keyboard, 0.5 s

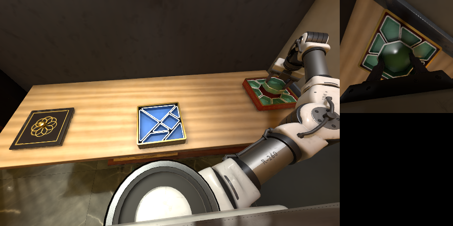R 514 465 513, 13 98 16, 79 0 -62, 67. Base. Head -6 54. Camera 547, 0 81 59, 100 0 0

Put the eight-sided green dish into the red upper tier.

> a2 f10 s2 i1 z3
